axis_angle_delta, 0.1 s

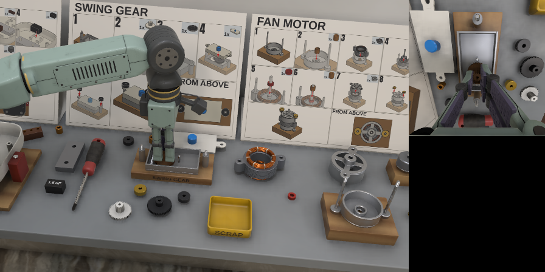R 676 -380 53, 1 0 -100, -98 18 -1, 13. Camera -65 -363 686, 78 -11 -62, -10 -99 5

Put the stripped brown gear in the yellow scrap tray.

position: 0.0 0.0 0.8; gripper: 0.8
